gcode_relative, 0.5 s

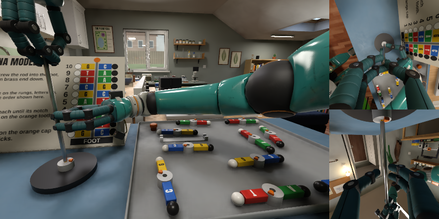R 530 41 125, -30 95 1, -95 -30 0, 16, tips 0 -17 145, 12 17 147, -12 16 147. L 523 41 242, 0 1 -100, 86 -52 0, 0, tips 0 6 144, 12 -9 146, -12 1 143. Base. Head -24 15. Camera 191 -38 218, 88 -39 -26, -40 -91 0

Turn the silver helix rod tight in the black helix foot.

T1 G91 G1 X0.0 Y0.0 Z0.0 A0.0 B0.0 C0.0 S16.9
T2 G91 G1 X-3.3 Y5.6 Z-0.1 A-0.5 B0.1 C-61.2 S0.0
